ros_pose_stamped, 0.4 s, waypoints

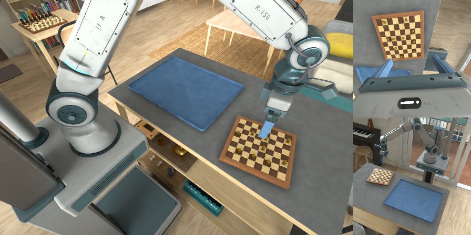R 399 -417 221, 0 0 -100, -98 -19 0, 110. Base. Camera -40 -448 637, 50 44 -74, 64 -77 -3
pose: {position: {x: 0.3993, y: -0.4169, z: 0.2206}, orientation: {x: 0.773, y: -0.635, z: 0.000, w: 0.001}}
gripper: {position: 0.1098}
base: {forward: 0.0000, left: 0.0000, turn_left: 0.000}

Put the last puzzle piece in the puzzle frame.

finished: true
